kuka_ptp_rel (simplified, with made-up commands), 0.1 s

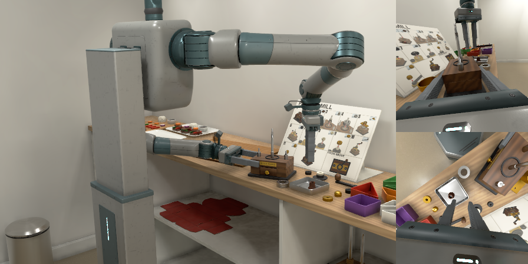R joints 91 52 -118 113 79 -64 -75, 521 -305 113, 0 0 -100, 66 75 0, 38. L joints 7 23 -46 97 109 -21 90, 492 -79 58, 40 -91 -9, -92 -40 0, 100. Torso joints 882. Base. Camera -842 -1400 607, 59 78 -22, 79 -61 -3

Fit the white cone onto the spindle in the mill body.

R: PTP_REL {A1 0.66, A2 -1.61, A3 0.75, A4 -1.05, A5 1.49, A6 -0.74, A7 -2.62}
L: GRIP(89.9)
